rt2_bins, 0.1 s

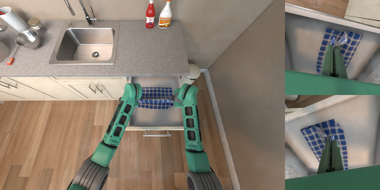R 484 -226 139, 14 0 -99, -99 3 -14, 3. L 492 48 137, 13 0 -99, 99 -3 13, 3. Base. Head 0 69. Camera 256 0 853, 36 0 -93, 0 -100 0

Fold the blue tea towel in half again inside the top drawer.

0 132 127 143 128 126 128 255 132 127 143 128 126 128 243 128 128 128 128 128
